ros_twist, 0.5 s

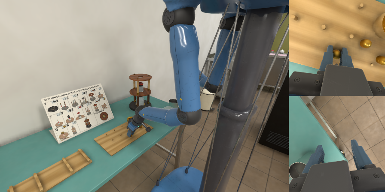R 447 -386 166, 25 -8 -97, -30 -95 0, 65. L 368 252 26, 41 11 -91, 27 -96 0, 20. Base. Camera -312 683 662, 71 -57 -41, -62 -78 1

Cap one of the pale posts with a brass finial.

right_twist: {linear: {x: 0.000, y: 0.000, z: 0.000}, angular: {x: 0.00, y: 0.00, z: 0.00}}
right_gripper: {position: 0.065}
left_twist: {linear: {x: 0.004, y: -0.002, z: 0.031}, angular: {x: 0.00, y: 0.00, z: -0.02}}
left_gripper: {position: 0.000}
cmd_vel: {linear: {x: 0.000, y: 0.000}, angular: {z: 0.000}}
